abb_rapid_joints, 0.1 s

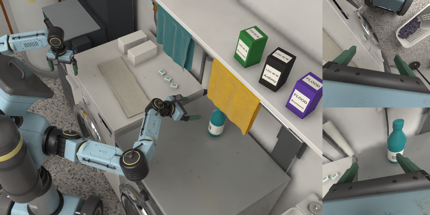R joints 52 115 -53 114 42 -57 78, 354 -699 141, 56 -71 -43, -78 -62 1, 110. L joints 119 1 -91 71 118 -98 72, 418 -57 166, 0 0 -100, 0 100 0, 110. Torso joints 115. Camera -727 -746 1422, 63 11 -77, 21 -98 3
T_ROB_R: MoveAbsJ [52.1,115.3,-53.4,114.2,41.9,-56.6,78.1], vmax, fine, tool0;
T_ROB_R: g_MoveTo 110.0;
T_ROB_L: MoveAbsJ [118.9,0.7,-91.5,71.1,117.9,-98.1,72.2], vmax, fine, tool0;
T_ROB_L: g_MoveTo 110.0;
Set_torso [114.7];

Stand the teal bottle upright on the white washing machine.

T_ROB_R: MoveAbsJ [52.5,116.7,-55.4,112.4,42.4,-53.1,77.2], vmax, fine, tool0;
